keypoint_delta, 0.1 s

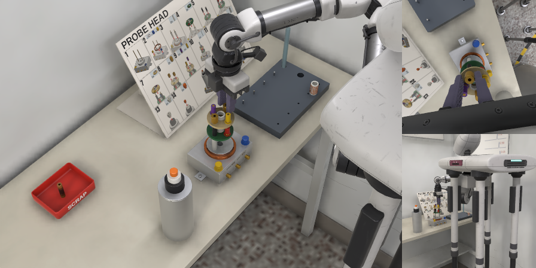R 47 1069 1022, 0 100 0, 60 0 -80, 23. Base. Camera 1258, -1 76 65, 100 1 0

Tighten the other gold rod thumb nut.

R500497500493500494507500506
